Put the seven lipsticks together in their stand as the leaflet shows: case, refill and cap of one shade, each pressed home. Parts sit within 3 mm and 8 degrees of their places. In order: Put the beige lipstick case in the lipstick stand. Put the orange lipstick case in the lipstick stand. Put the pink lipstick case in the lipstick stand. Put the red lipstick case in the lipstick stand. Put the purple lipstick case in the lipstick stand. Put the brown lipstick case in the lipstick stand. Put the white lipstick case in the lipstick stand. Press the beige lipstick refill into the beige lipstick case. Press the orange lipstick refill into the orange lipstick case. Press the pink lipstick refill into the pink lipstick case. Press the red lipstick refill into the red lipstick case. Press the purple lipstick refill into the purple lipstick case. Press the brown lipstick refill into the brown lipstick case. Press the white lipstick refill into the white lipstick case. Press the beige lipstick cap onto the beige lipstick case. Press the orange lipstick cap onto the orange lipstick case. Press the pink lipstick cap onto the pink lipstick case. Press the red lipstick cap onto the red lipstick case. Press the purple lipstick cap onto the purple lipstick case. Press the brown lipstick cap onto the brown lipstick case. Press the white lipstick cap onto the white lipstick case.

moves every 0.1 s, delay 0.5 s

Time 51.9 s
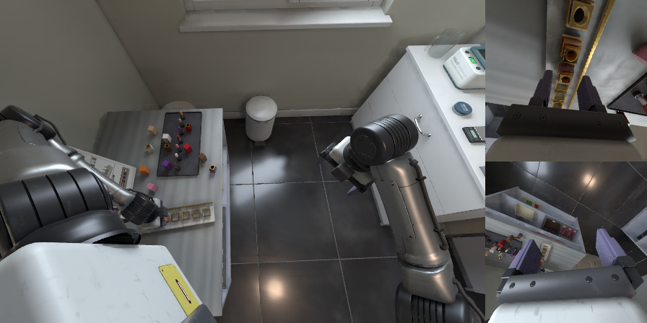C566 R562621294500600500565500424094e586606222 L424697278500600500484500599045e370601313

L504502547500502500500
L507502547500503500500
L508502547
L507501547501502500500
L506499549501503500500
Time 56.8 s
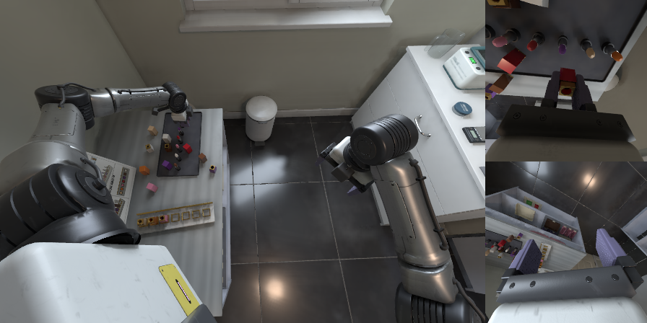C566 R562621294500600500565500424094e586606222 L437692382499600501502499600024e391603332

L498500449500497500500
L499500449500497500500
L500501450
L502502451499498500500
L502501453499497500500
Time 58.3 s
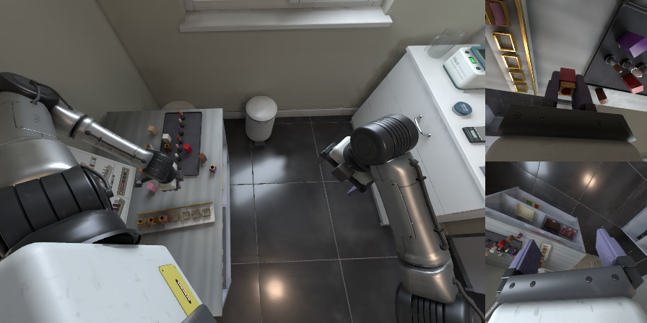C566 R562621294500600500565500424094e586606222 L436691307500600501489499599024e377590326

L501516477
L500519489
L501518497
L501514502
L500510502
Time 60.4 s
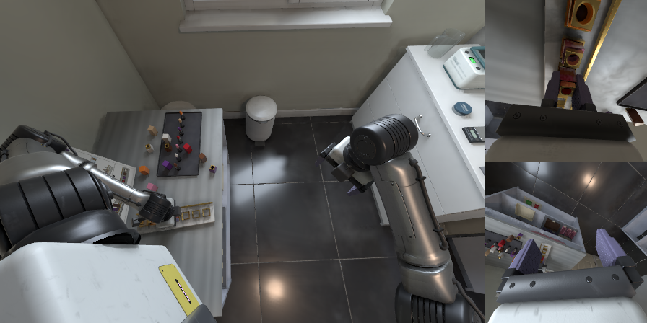C566 R562621294500600500565500424094e586606222 L435702279500600500485500599024e372611306

L498504499
L498503499
L498504500
hold
L499500499
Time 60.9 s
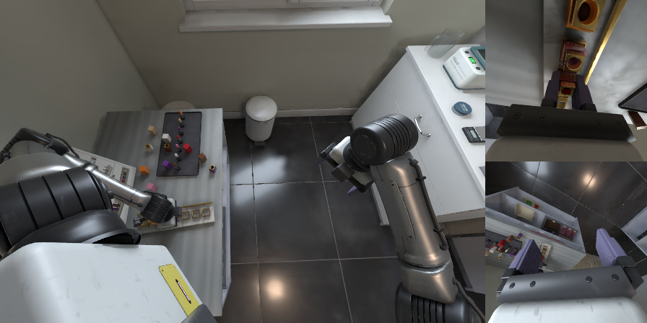C566 R562621294500600500565500424094e586606222 L435705280500600500484500599024e372612305

hold
hold
hold
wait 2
L498500500500500500521
hold
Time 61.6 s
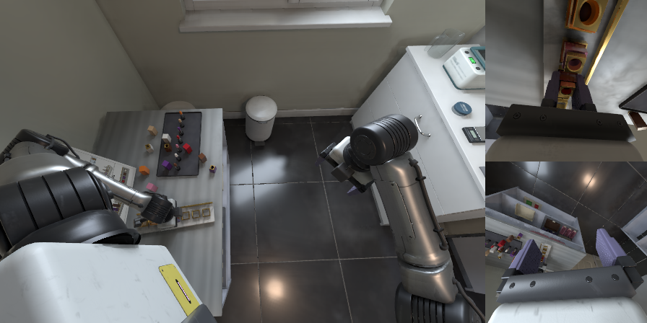C566 R562621294500600500565500424094e586606222 L435705279500600500484500599024e372613305

hold
hold
hold
hold
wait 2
L500496500
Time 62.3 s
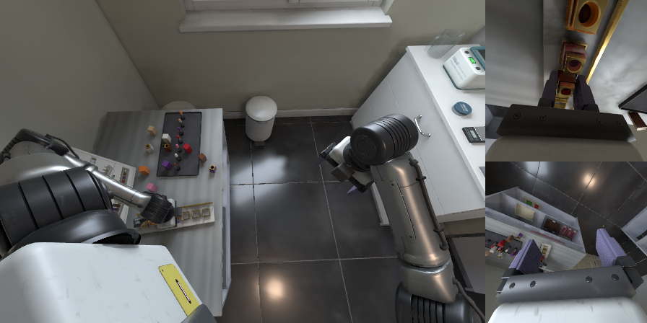C566 R562621294500600500565500424094e586606222 L434705279500600500484500599033e372613305

L499491500
L499482501
L500474503
L507469511500502500500
L516470522500505500500
L523480533500508500500
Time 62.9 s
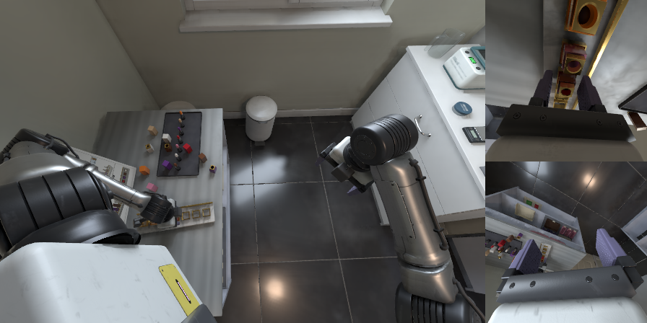C566 R562621294500600500565500424094e586606222 L434705279500600500484500599045e372612305

L526491538500509500500
L527497540500510501500
L527499540500510500500
L528501542500510500500
L527502544500510500500
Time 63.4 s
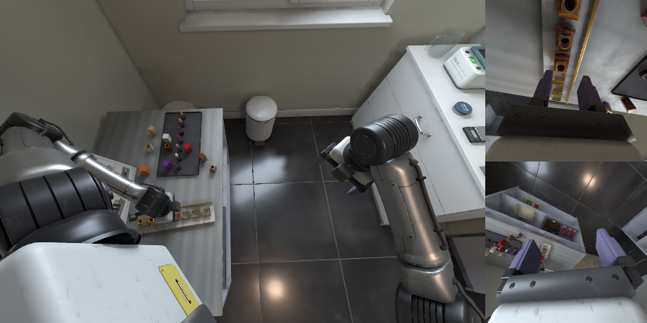C566 R562621294500600500565500424094e586606222 L437692284500600500488500599045e372605313

L527501545500510500500
L526500545500510500500
L526501543500510500500
L525505540500510500500
L521516531500508500500
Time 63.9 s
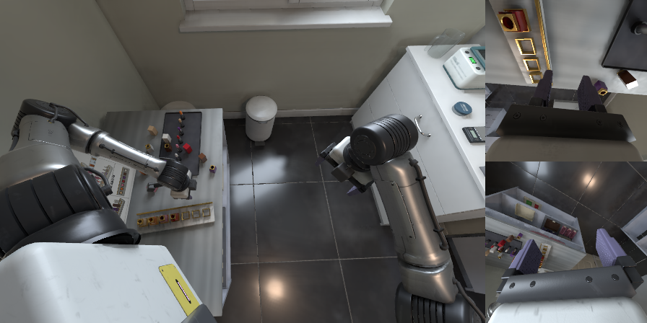C566 R562621294500600500565500424094e586606222 L451690304500600500505500600045e380605322

L514527521500505500500
L507532510501503500500
L501532503
L499527499
L499521498
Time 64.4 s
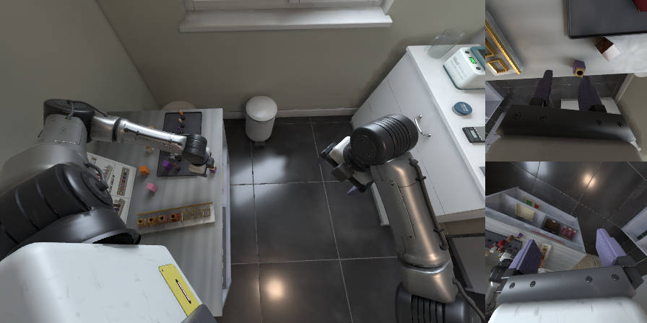C566 R562621294500600500565500424094e586606222 L464691327500600500523500597045e390610327

L500515499
L500510500
L500506501
hold
L500501500
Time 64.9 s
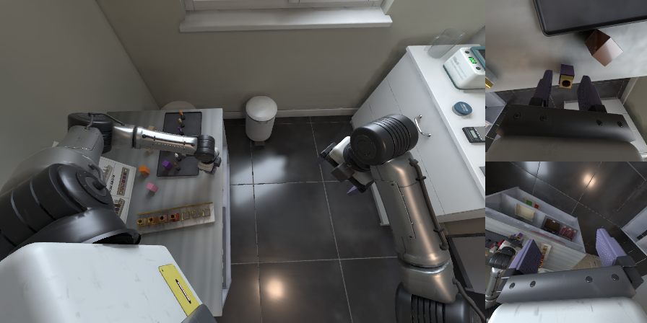C566 R562621294500600500565500424094e586606222 L468705332499600500528500596045e396621324

hold
L500500500500500500473
hold
hold
hold
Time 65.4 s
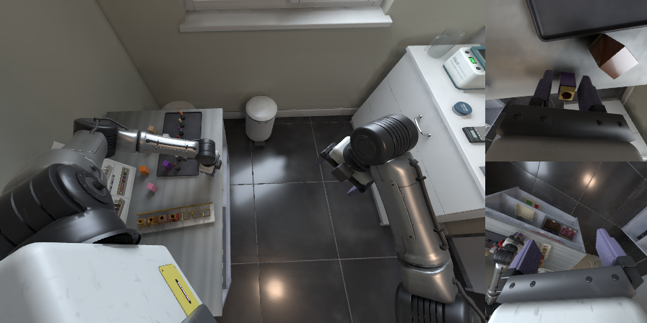C566 R562621294500600500565500424094e586606222 L468710332499600500528500596045e398623322

hold
hold
hold
hold
L500500500500500500490
hold
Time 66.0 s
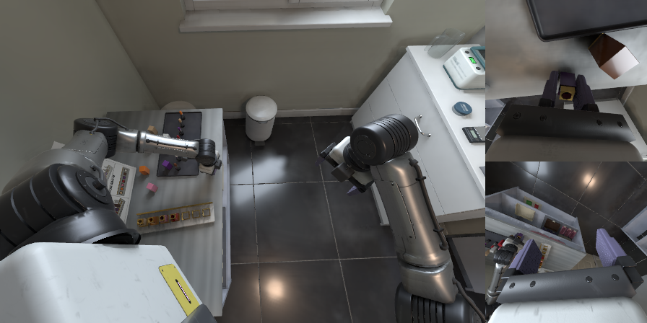C566 R562621294500600500565500424094e586606222 L468710332500600500528500596024e398623322

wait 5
L500496499
L500490499
L500478500
L499469499
L496463492499498500500
L492463483499495500500
L487473471499492500500
L483485463500491500500
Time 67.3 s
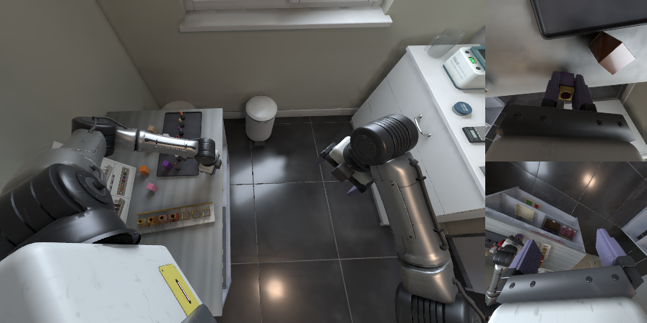C566 R562621294500600500565500424094e586606222 L468708332500600501528500596024e397622323

L480494457500490500500
L478498454500489500500
L478500455499489500500
L478500456499489500500
L479499457500489500500
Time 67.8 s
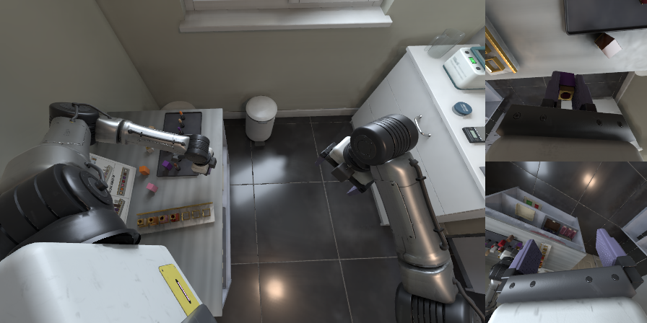C566 R562621294500600500565500424094e586606222 L464691324500600500520500598024e390612326

L479499457500490500500
L480501458500490500500
L481504461500491500500
L485511469500493500500
L489516479499495500500
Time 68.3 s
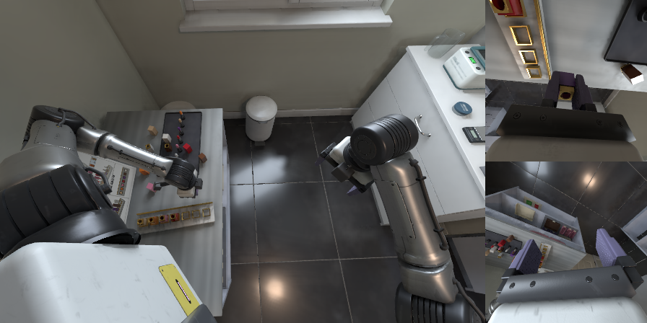C566 R562621294500600500565500424094e586606222 L453690301500600500501500600024e382609321

L495520490
L498520497500499500500
L500516500
L501510500
L501505501
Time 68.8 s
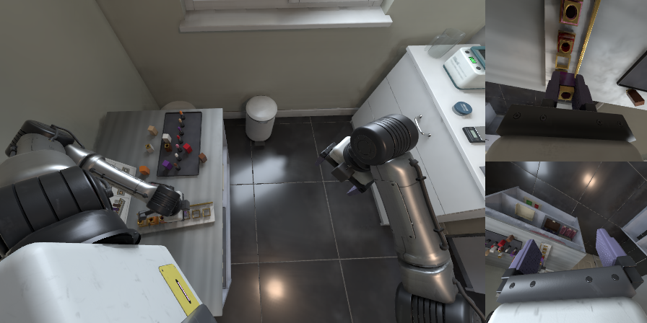C566 R562621294500600500565500424094e586606222 L444693282500600500486500599024e375612311

L500503501
hold
hold
hold
L501500501
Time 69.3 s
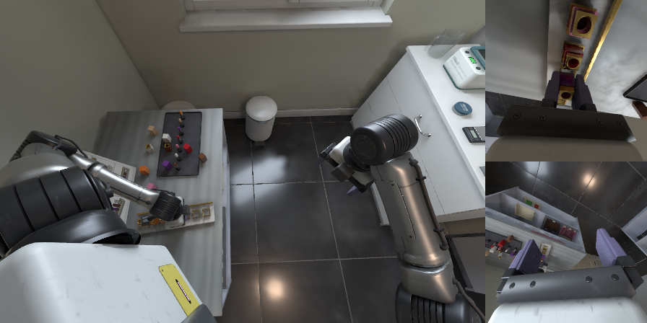C566 R562621294500600500565500424094e586606222 L443701280500600500484500599024e375616306

L502501502
L502502502
L501503501
L500503500
L500503500
L501504501
L501505501
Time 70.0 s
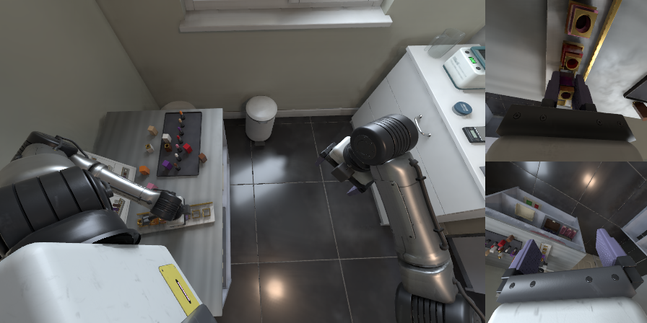C566 R562621294500600500565500424094e586606222 L443701281500600500484500599024e375617306

L500506500
L500507501
L501498500
hold
L500496501
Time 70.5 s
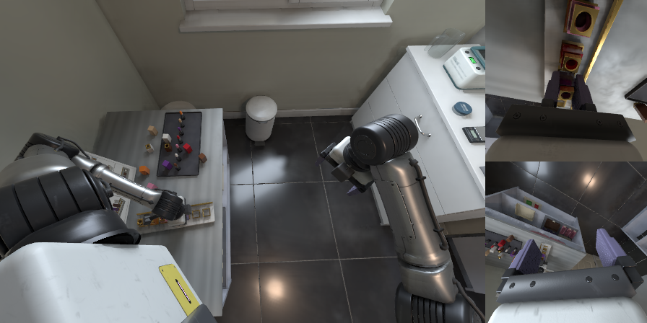C566 R562621294500600500565500424094e586606222 L444703281500600500484500599024e376618305

hold
hold
hold
hold
hold
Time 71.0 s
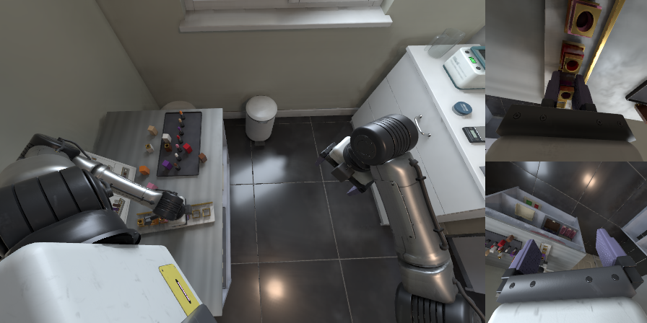C566 R562621294500600500565500424094e586606222 L444703281500600500484500599024e376618305

hold
L499502500
L499504500
L499506500
L500505501
L500505501
L500504501
L500504501
L500500501
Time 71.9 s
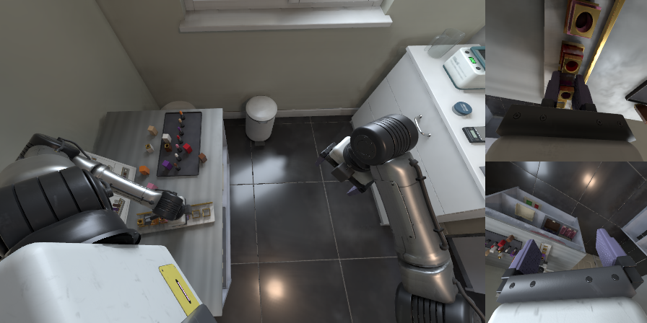C566 R562621294500600500565500424094e586606222 L444704281500600500484500599024e376618305

hold
hold
hold
hold
hold
L500500501500500500515
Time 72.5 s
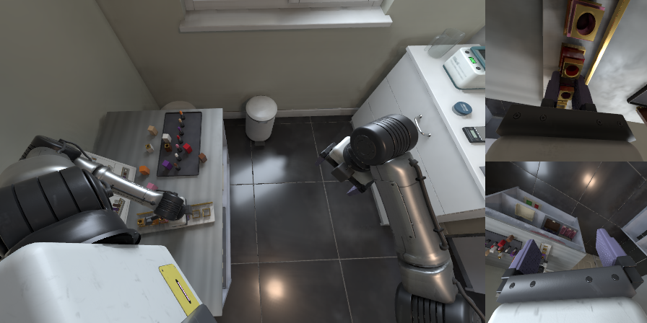C566 R562621294500600500565500424094e586606222 L444706281500600500484500599024e376619304

hold
hold
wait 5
L500496499
L500491499
L500483500
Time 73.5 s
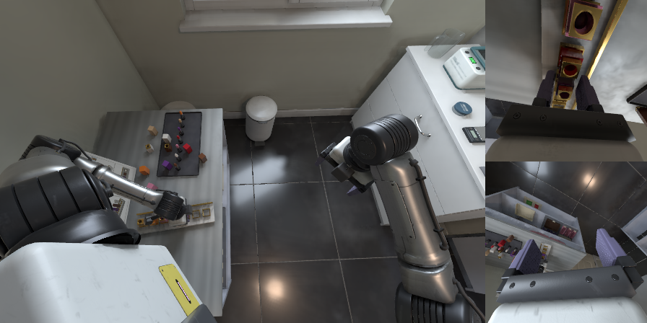C566 R562621294500600500565500424094e586606222 L444706281500600500484500599039e376619304

L499475502501499501500
L496470508500495500500
L493469516500491500500
L491478525500486500500
L490488529500483500500
L488496530500482500500
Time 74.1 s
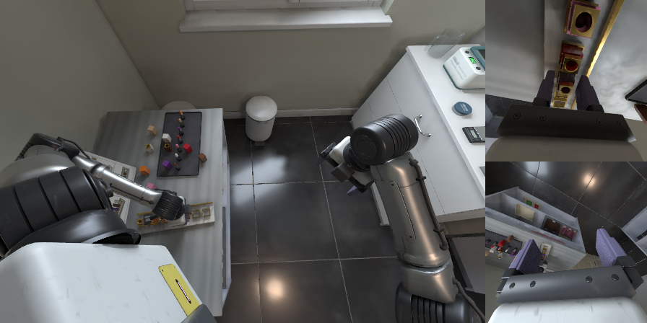C566 R562621294500600500565500424094e586606222 L444702281500600500484500599039e376617306

L487499531500483500500
L488500531500483500500
L489500529500482500500
L489500528500482500500
L489500528500483500500
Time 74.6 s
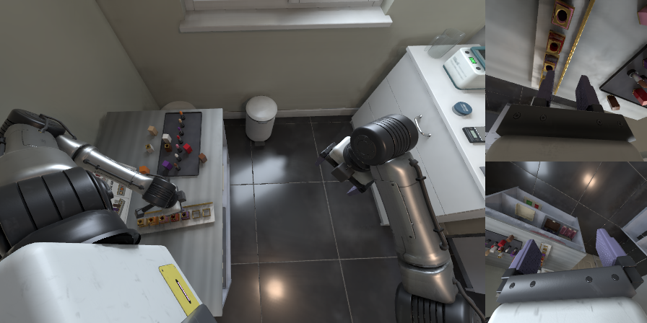C566 R562621294500600500565500424094e586606222 L440690290500600500466500594039e373604315

L489499530500483500500
L489499531500482500500
L489500531500482500500
L489500531500482500500
L488500530500483500500
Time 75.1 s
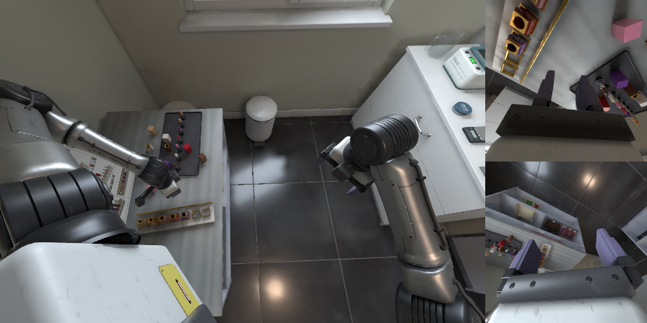C566 R562621294500600500565500424094e586606222 L434690305500600500438500579039e374590323

L488500531500483500500
L488501531500483500500
L488501531500482501500
L488501531500482501500
L489500532501482500500
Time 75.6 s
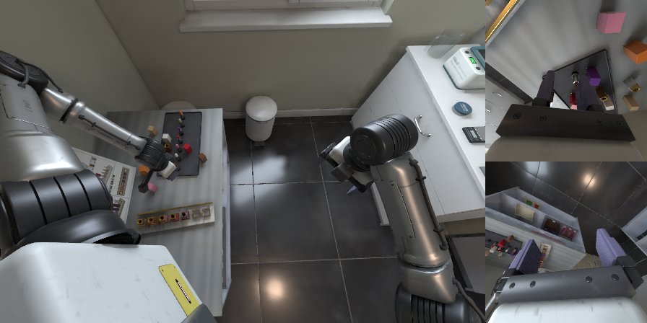C566 R562621294500600500565500424094e586606222 L428689321500600500416501555039e379578331

L488499531501483500500
L488499531500483500500
L489501531500483500500
L491504530500483500500
L493514525500485500500
